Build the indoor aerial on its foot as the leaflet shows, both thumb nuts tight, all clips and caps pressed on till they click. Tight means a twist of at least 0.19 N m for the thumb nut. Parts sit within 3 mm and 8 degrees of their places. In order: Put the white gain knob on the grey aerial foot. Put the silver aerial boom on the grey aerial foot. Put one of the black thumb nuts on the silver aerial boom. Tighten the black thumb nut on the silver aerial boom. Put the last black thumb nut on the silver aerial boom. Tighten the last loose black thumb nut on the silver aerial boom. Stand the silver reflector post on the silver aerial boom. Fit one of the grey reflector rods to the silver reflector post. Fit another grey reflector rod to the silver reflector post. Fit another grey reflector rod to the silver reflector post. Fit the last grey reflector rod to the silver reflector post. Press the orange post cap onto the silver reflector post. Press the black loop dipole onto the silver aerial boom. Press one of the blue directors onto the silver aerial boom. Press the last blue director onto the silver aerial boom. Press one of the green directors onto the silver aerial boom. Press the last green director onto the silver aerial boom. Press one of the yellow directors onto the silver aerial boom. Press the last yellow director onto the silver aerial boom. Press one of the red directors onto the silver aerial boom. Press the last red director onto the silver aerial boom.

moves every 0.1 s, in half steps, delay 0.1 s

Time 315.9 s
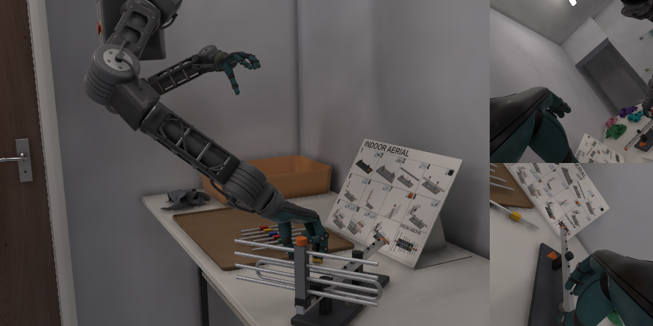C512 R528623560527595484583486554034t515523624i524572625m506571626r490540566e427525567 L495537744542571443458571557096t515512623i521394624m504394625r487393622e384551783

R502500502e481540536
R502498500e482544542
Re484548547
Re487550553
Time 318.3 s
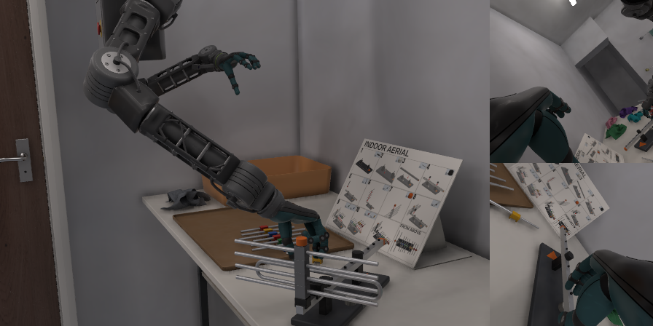C512 R528622560527595483583486553034t515523624i524572625m506571626r490540566e428521565 L495538744542571443458571557096t515512623i521394624m504394625r487393622e384551783

R498464564514536499500
R497468598522554500500e545418454
R494478624526566502500e565440466
R488490631526570504500e553492491
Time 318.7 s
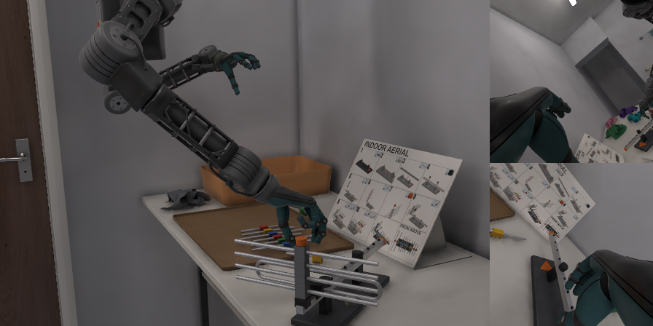C512 R527615580521597489597481517034t515523624i524572625m506571626r490540566e436507557 L495538744542571443458571557096t515512623i521394624m504394625r487393622e384551783

R485500633524572506500e524550518
R487508633521574508500e496600546
R489514636519574510500e481636579
R491520640517572512500e478652610
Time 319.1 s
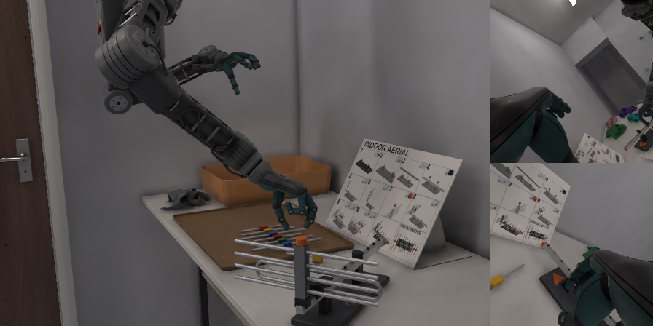C512 R524616608512599497592488462034t515523624i524572625m506571626r490540566e436525566 L495538744542571443458571557096t515512623i521394624m504394625r487393622e384551783

R491526640517572514500
R493534636515572513500
R492548628513572515500
R493560622511570515500
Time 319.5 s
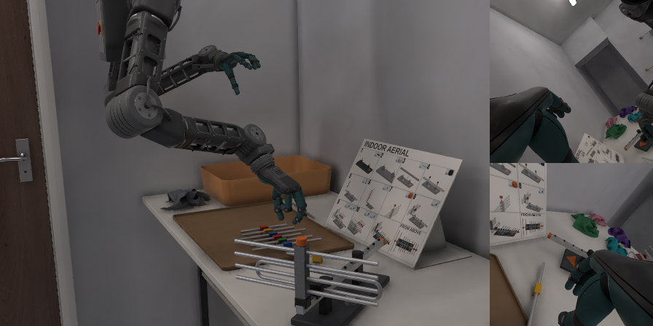C512 R522622634503600505566501425034t515523624i524572625m506571626r490540566e436553597 L495538744542571443458571557096t515512623i521394624m504394625r487393622e384551783

R493566594507554513500e522554647
R494564560503534510500
R496544524501516506500
hold
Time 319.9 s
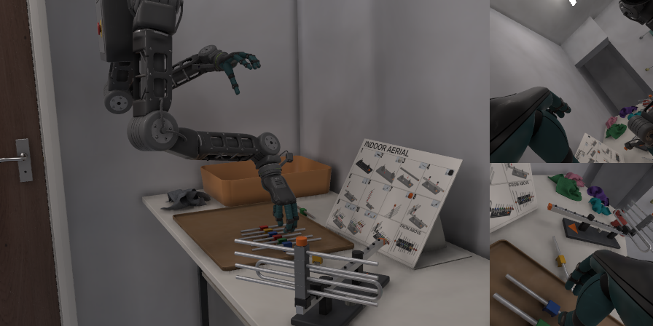C512 R521635652497599510536510407034t515522624i524572625m506571626r490540566e440561620 L495538745542571443458571557096t515512623i521394624m504394625r487393622e384551783

R500502498
hold
hold
hold
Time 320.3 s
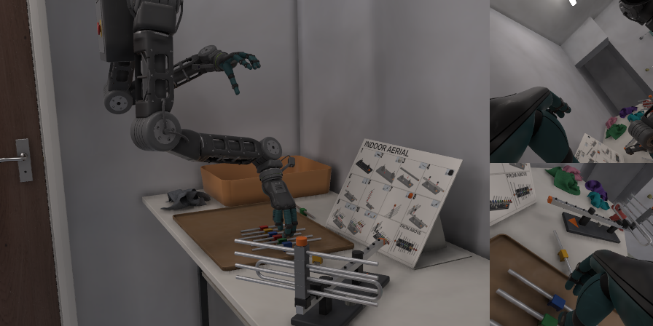C512 R521636652497599510536511407034t515523624i524572625m506571626r490540566e440561620 L495538744542571443458571557096t515512623i521394624m504394625r487393622e384551783

R500500498
R502500498
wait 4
Rt500497501i499504501m500497498
Rt500487502i498515502m499484488
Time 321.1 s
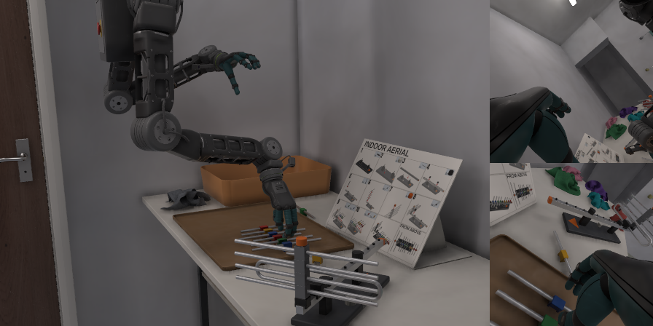C512 R521636652497599510536511407034t515522624i524572625m506571625r490540566e440561620 L495538744542571443458571557096t515512623i521394624m504394625r487393622e384551783

Rt500475501i495525501m499475472
Rt501473498i495526498m500480462
Rt500479496i494517496m501489468
Rt500489497m501497480
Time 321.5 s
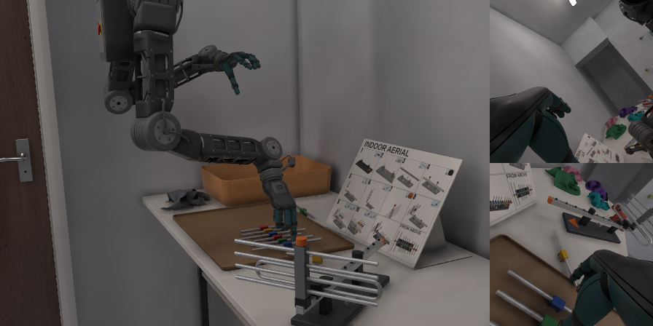C512 R521636652497599510536511407063t515495625i518601626m505545589r490540566e440561620 L495538744542571443458571557096t515512623i521394624m504394625r487393622e384551783

hold
Rm500500495
hold
hold
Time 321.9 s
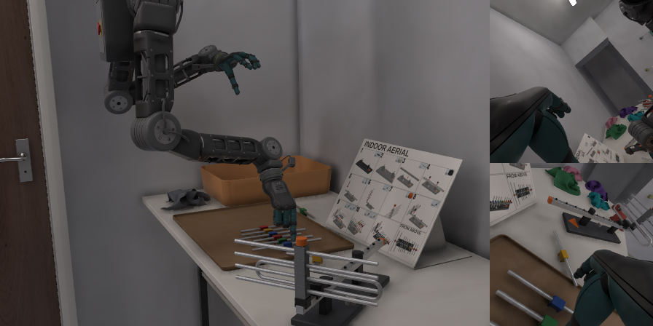C512 R521636652497599510536511407071t515488623i515604624m506543574r490540566e440561620 L495538744542571443458571557096t515512623i521394624m504394625r487393622e384551783

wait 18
Rt500513502i499492501
Rt500517502i499488501
Rt500515501i500490500
Rt500510500i500494499
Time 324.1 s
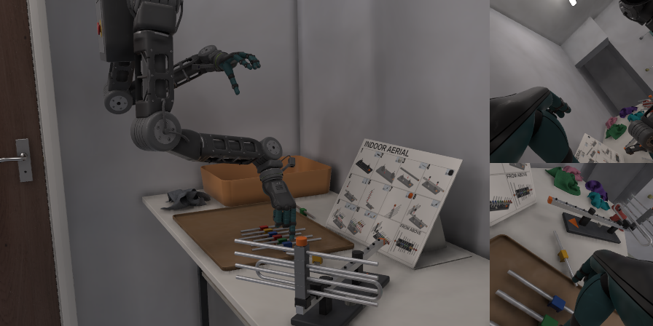C512 R521636652497599510536511407049t515503625i515591626m506543574r490540566e440561620 L495538744542571443458571557096t515512623i521394624m504394625r487393622e384551783

Rt500511499i500492499
Rt500512500i500489500
Rt500511500i500489500
Rt500510500i500488500
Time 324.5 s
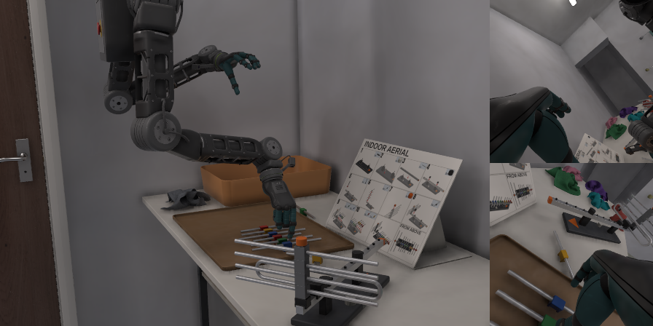C512 R521636652497599510536511407030t515517625i515580626m506543574r490540566e440561620 L495538744542571443458571557096t515512623i521394624m504394625r487393622e384551783

Rt500508500i500488500
Rt500509500i500488500
Rt500503500i500494500
Rt500504500i500496500
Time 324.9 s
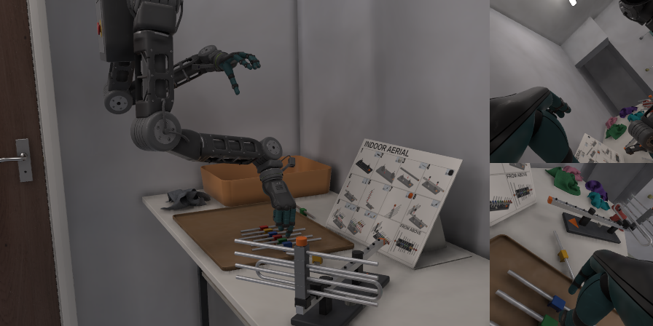C512 R521636652497599510536511407013t515527625i515566626m506543574r490540566e440561620 L495538744542571443458571557096t515512623i521394624m504394625r487393622e384551783

Rt500503499i500495499
Rt500501500i500498500
Rt500501500
Ri500501500
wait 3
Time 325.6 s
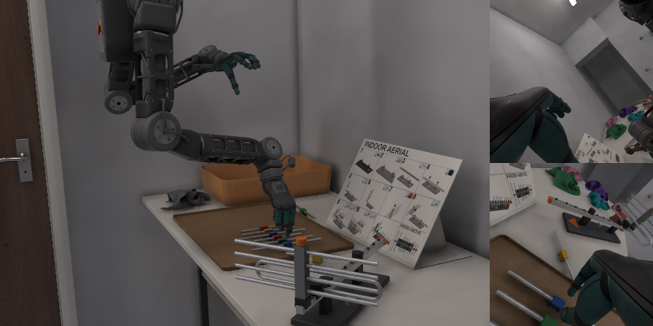C512 R521636652497599510536511407010t515529624i515564625m506543574r490540566e440561620 L495538744542571443458571557096t515512623i521394624m504394625r487393622e384551783

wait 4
R504514498
R510530497500500498500
R510542497
R504544498
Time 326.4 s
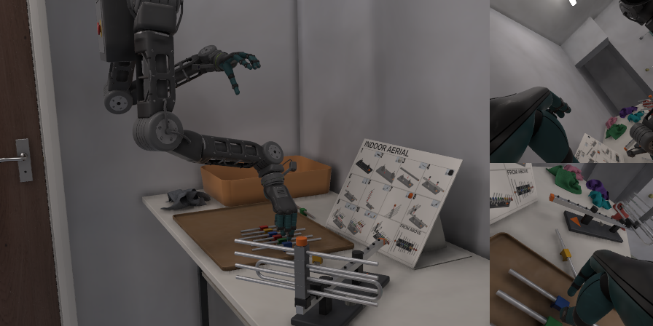C512 R523642652497599510536510407010t515529624i515564625m506543574r490540566e442561621 L495538744542571443458571557096t515512623i521394624m504394625r487393622e384551783

R500530500
hold
hold
hold
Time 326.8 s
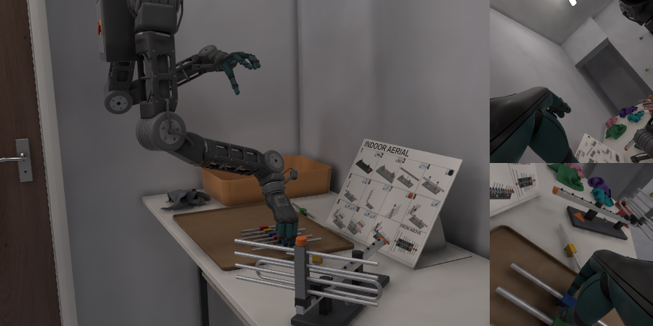C512 R523645652498599510536510407010t515529624i515564625m506543574r490540566e443561622 L495538744542571443458571557096t515512623i521394624m504394625r487393622e384551783

R500500500t500505500i500495500
hold
Rt500505500i501495500
Rt500503499i500497499
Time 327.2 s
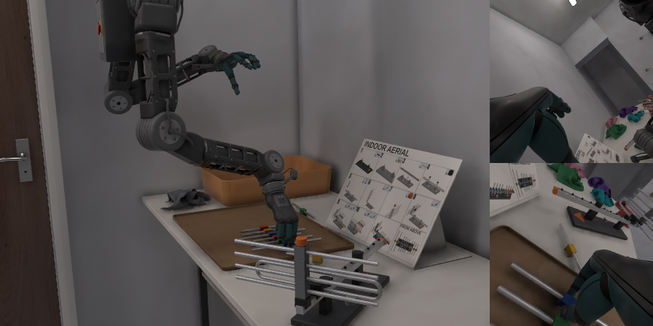C512 R523645652498599510536511407005t515532625i516561626m506543574r490540566e443561622 L495538744542571443458571557096t515512623i521394624m504394625r487393622e384551783

Rt501510496i502489496m500500498r500500499
Rt502517494i503483493m500500497r500500497
R500490500t502520493i503481493m500500497
R500470500m500500497r500500497
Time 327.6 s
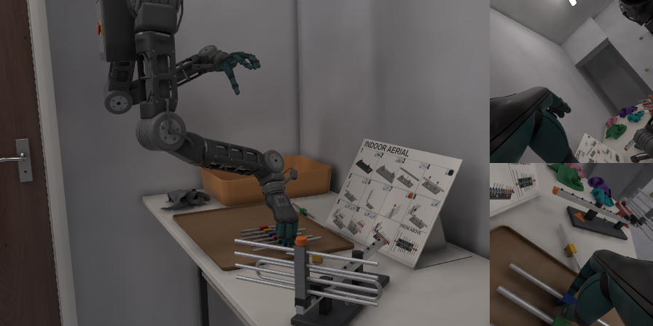C512 R523644652498599510536511407003t515534624i516559625m506544571r490540563e443561622 L495538744542571443458571557096t515512623i521394624m504394625r487393622e384551783

R503450484500506500500m500500497r500500497
R508438457500514502500m500500497
R515436421498522502500m500500497r500500497
R520442393496530502500
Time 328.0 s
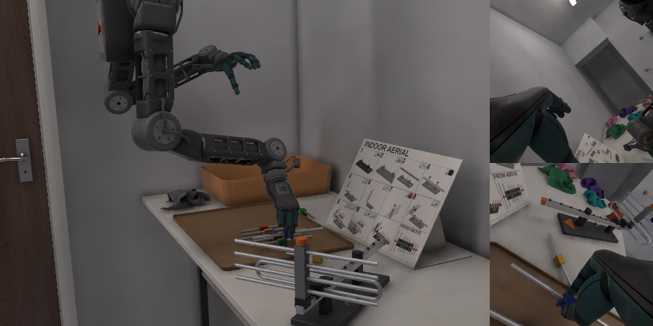C512 R524633643498599510527510404003t515534624i516559625m506544568r490540560e440560618 L495537744542571443458571557096t515512623i521394624m504394625r487393622e384551783

R522450377496534502500m500500497r500501497e496496482
R522458370496534502500e499496486
R523464368494534501500m500500497e509496487
R525468366494536501500m500501498r500501499e518500498
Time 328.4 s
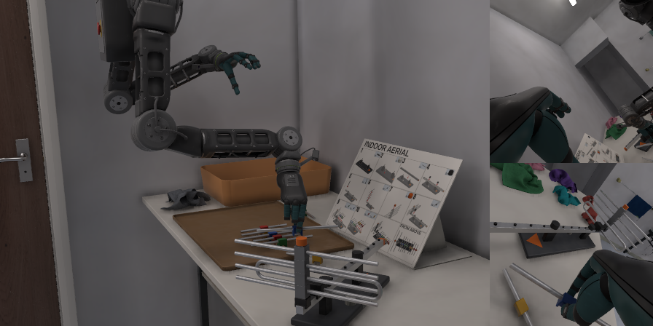C512 R529624616499600508503508400003t515534624i516559625m506544565r490541557e440559614 L495537744542571443458571557096t515512623i521394624m504394625r487393622e384551783

R525474366496536500500e526500496
R523478368496534500500e536502503
R523482362494534499500e548500504
R523488366494536499500e560498506
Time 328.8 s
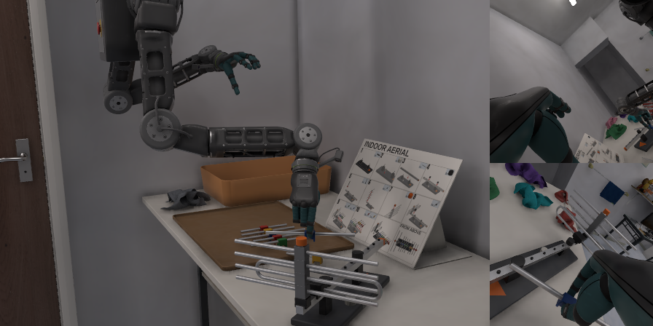C512 R534619587501600506477506403003t515534624i516559625m506545563r490542556e447559614 L495538744542571443458571557096t515512623i521394624m504394625r487393622e384551783

R525494364494536499500e576494505
R525502362494538499500e593490513
R519516379496534500500e597484515
R514532413496526500500e585478510
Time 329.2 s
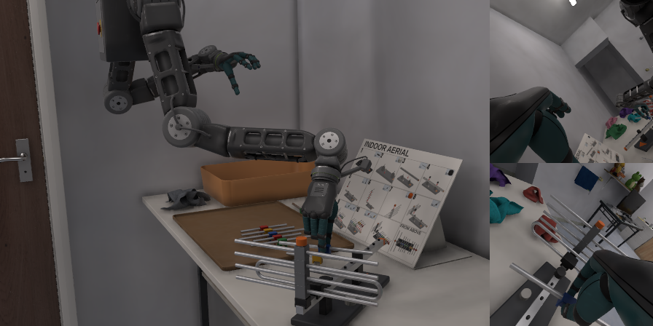C512 R538620559502600504452504412003t515534624i516559625m506545563r490542556e466557616 L495538744542571443458571557096t515512623i521394624m504394625r487393622e384551783

R509534451496516500500e558480505
R504520480
hold
hold
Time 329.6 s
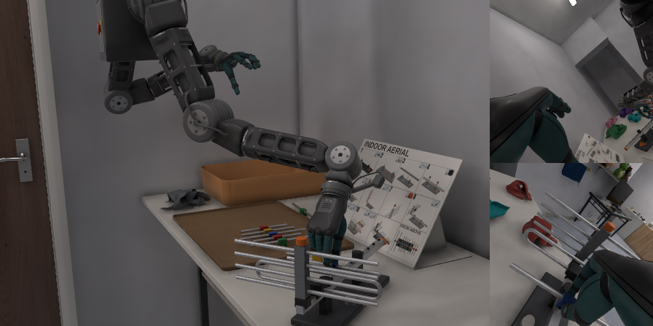C512 R539624553502600502446503416003t515534624i516559625m506545563r490542556e473555616 L495538744542571443458571557096t515512623i521394624m504394625r487393622e384551783

hold
R502510500498500502500
R502522500498500504500
R502520500
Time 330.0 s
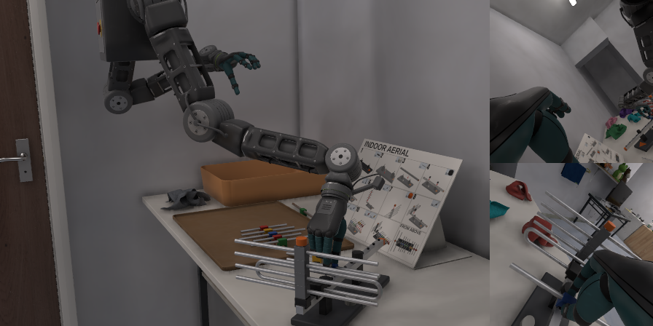C512 R539626553501600501446501416003t515534624i516559625m506545563r490542556e474554616 L495538744542571443458571557096t515512623i521394624m504394625r487393622e384551783

R502514502
R500510502
R500512500
R498512498
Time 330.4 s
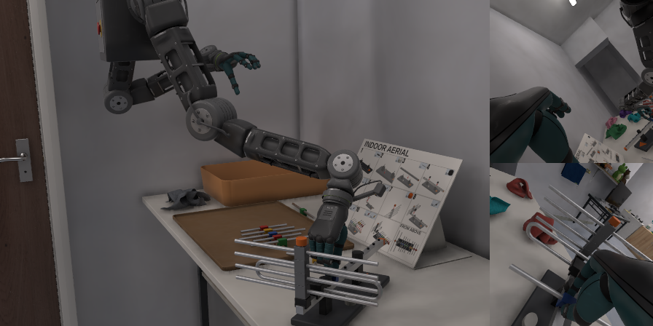C512 R540629553500600501446501416003t515533624i516558625m506545563r490542556e475554616 L495537744542571443458571557096t515512623i521394624m504394625r487393622e384551783

R498514498
hold
hold
R498508500t502515495i502487495m500500499r500501500
R498504500t501505499i501496499m500500499r500501500
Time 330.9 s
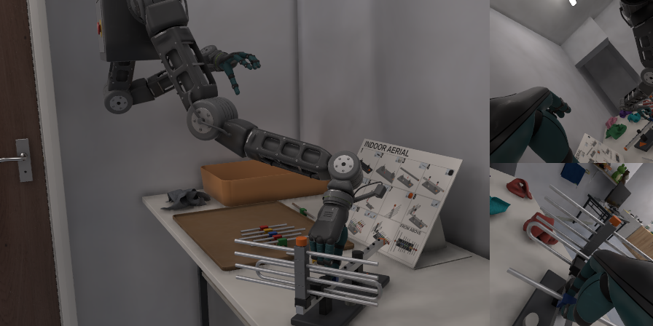C512 R540629553500600500446500416003t514533624i516558625m506545563r490542556e476553616 L495538744542571443458571557096t515512623i521394624m504394625r487393622e384551783

Rt500499500i500501500m500500501r500499500
R496504500t500497500i500503500m500500501r500499500
R490504503
R483502506
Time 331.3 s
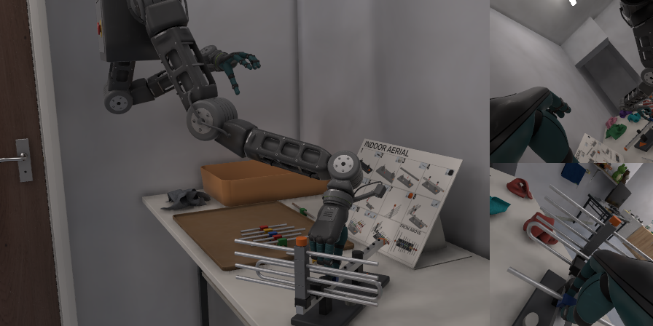C512 R540629553501600501446501416007t514530624i516558625m506545564r490542556e475554616 L495538744542571443458571557096t515512623i521394624m504394625r487393622e384551783

R485500507
R491496505i499504501
R496478502i498504501
R498464500t500501500
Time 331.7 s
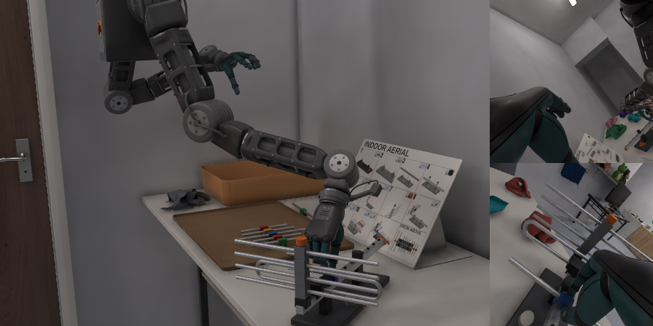C512 R538627554500600501446501416009t514529624i515561625m506545564r490542556e472555617 L495537744542571443458571557096t515512623i521394624m504394625r487393622e384551783

R500472500i499502500m500500502r500500502
R504490502i500501500r500499505
R517498510m500498505r500499505
R531500517t501500500m500499504r500499506
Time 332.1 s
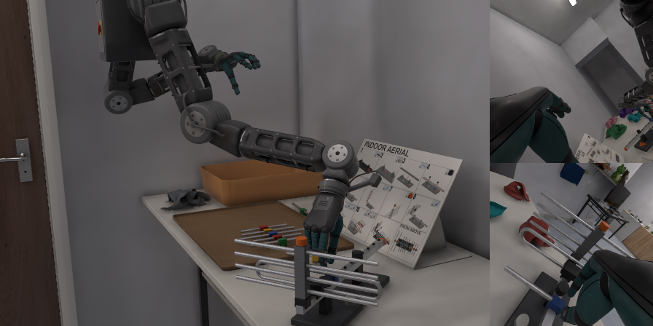C512 R539623555500600501446501416009t514530624i515563626m506544566r490541560e473555618 L495538744542571443458571557096t515512623i521394624m504394625r487393622e384551783

R525506514r500499505
R510514505m500500502
R500516500m500500502r500500502
R500512500m500500502
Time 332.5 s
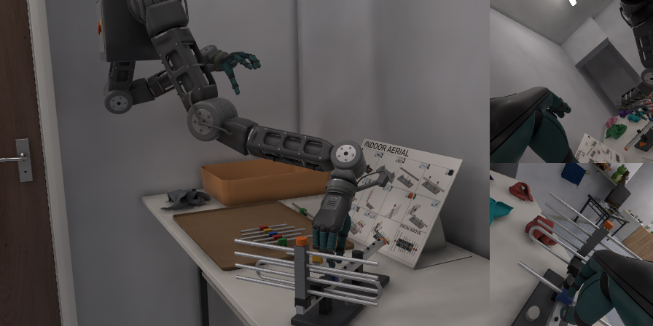C512 R542625557500600501446501416008t515530624i515563626m506543570r490540565e476554618 L495538744542571443458571557096t515512623i521394624m504394625r487393622e384551783

R500510502m500500502
R500512502m500500502
Rm500500502
Rm500500502
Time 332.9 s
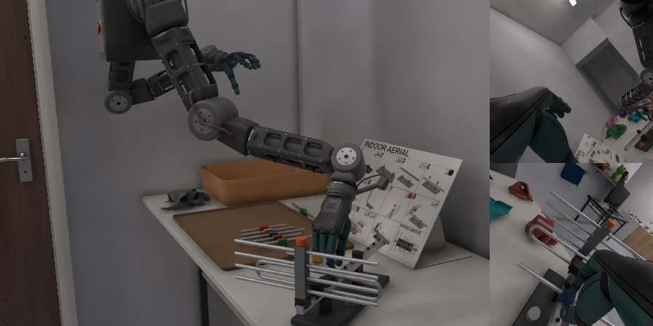C512 R542625556500600500446500416008t515530624i515562625m507543572r490540566e476554618 L495538744542571443458571557096t515512623i521394624m504394625r487393622e384551783

hold
Ri500502500
R500508504t500499500i500503500
R499490506
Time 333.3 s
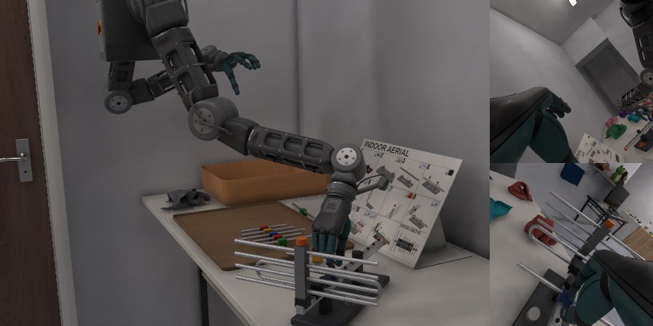C512 R542626556500600500446500416008t515530624i515563625m507543574r490540566e476554618 L495538744542571443458571557096t515512623i521394624m504394625r487393622e384551783

R497472514502498500500i500503501
R490470547502486500500i500501501e453522528
R480482586500472500500i500499500e421532549
R469500620500462500500e404532563
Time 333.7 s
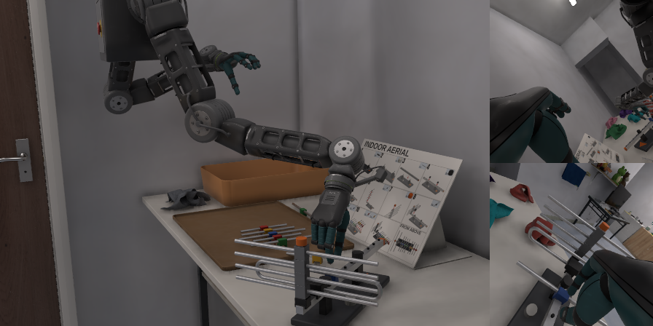C512 R541621563500600501452501413010t515529624i515566626m507543574r490540566e467558624 L495537744542571443458571557096t515512623i521394624m504394625r487393622e384551783

R465508633500460500500e400524561
R465512637500462500500e398516535
R465516637500464500500e405508505
R465520637502464500500e417500484
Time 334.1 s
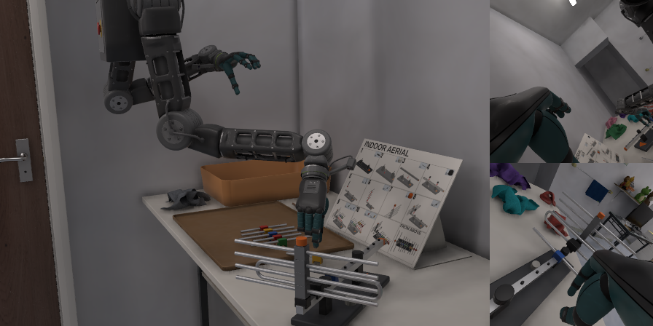C512 R533622594500600500481500402010t515529624i516564625m507543574r490540566e447562632 L495538744542571443458571557096t515512623i521394624m504394625r487393622e384551783

R465522637502466500500e432498492
R465522635502468500500e447496491
R465524637502468500500e458496500
R465522633502468500500e470496503
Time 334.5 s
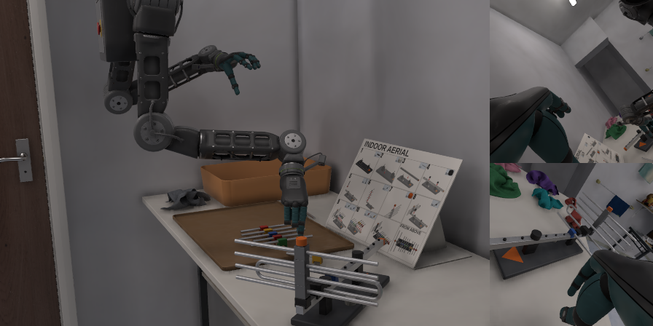C512 R526626619501600500502500400010t515529624i516564625m507543574r490540566e435561630 L495537745542571443458571557096t515512623i521394624m504394625r487393622e384551783

R465524635502470500500e484498502
R467524634500472500500e493500511
R465524633500474500500e507502511
R465524635502476500500e512502521
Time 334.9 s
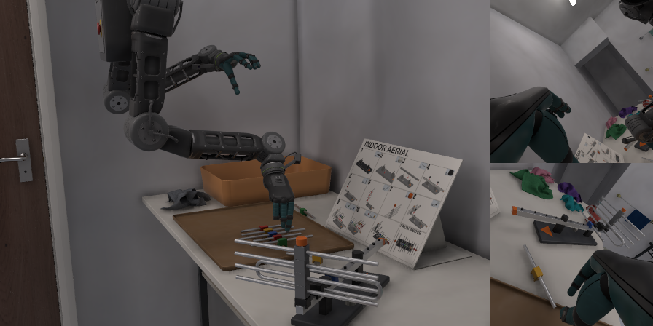C512 R519631647501600500523500403010t515529624i516564625m507543574r490540566e433561632 L495538744542571443458571557096t515512623i521394624m504394625r487393622e384551783

R468524628502480500500e526502521
R474520610502486500500e532502523
R480514581e535502517
R488508543e521502510
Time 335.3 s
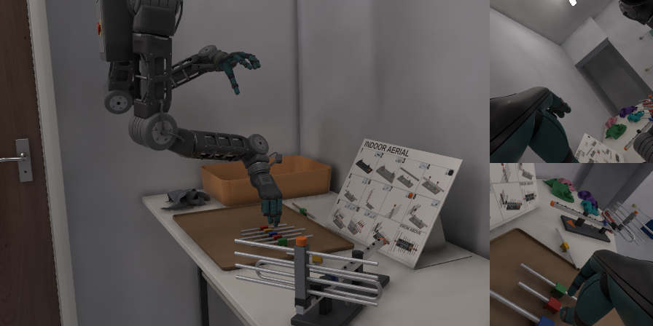C512 R513635672501600500535500406010t515529624i516564625m507543574r490540566e439561637 L495537744542571443458571557096t515512623i521394624m504394625r487393622e384551783

hold
R500500500
hold
R502502500
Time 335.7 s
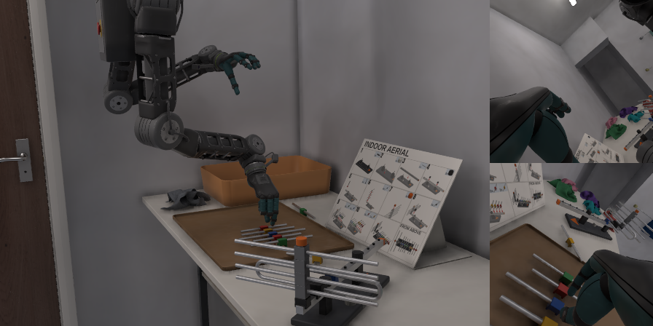C512 R512636676501600500535500406010t515529624i516564625m507543574r490540566e440561637 L495538744542571443458571557096t515512623i521394624m504394625r487393622e384551783

R506514497
R513528493500498500500
R511540495
R506542497
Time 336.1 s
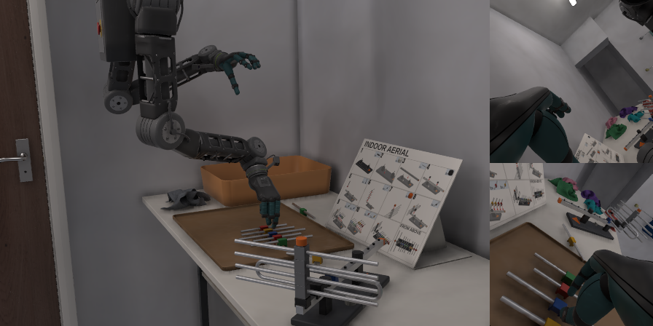C512 R513640675501600500536500407010t515529624i516564625m507543574r490540566e442562638 L495537744542571443458571557096t515512623i521394624m504394625r487393622e384551783

R502528500
R500510500
hold
hold
